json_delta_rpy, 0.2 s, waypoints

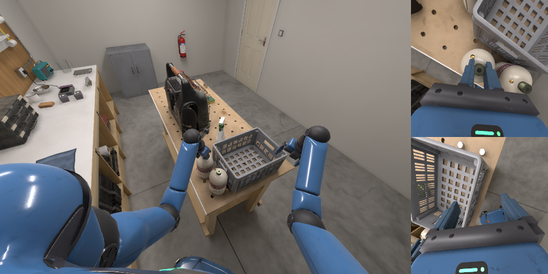R 674 -218 245, 24 12 -96, -29 -94 -19, 94. L 590 191 195, 35 -14 -93, -37 -93 0, 24. Camera 107 26 858, 66 22 -71, 32 -95 0

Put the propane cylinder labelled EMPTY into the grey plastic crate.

{"right": {"position": {"x": -0.1, "y": 0.2, "z": 0.2}}, "left": {"position": {"x": 2.6, "y": 6.4, "z": 38.9}, "rotation": {"roll": -0.7, "pitch": -2.0, "yaw": 0.0}, "grip": 0.00}}
